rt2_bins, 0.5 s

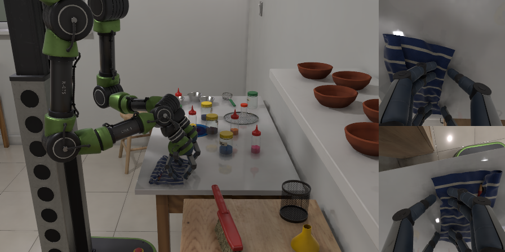R 377 -71 22, -2 -1 -100, -100 4 2, 21, tips 0 -20 145, 12 19 146, -12 19 147. L 386 45 21, -2 0 -100, 100 -4 -2, 21, tips 0 20 145, 12 -18 146, -12 -18 146. Base. Camera 507 -1347 728, -7 93 -37, 100 7 -1

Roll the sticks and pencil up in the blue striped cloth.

0 127 128 124 128 128 128 211 128 128 128 128 128 128 128 128 128 127 128 124 128 128 128 212 128 128 128 128 128 128 128 128 128 128 128 128
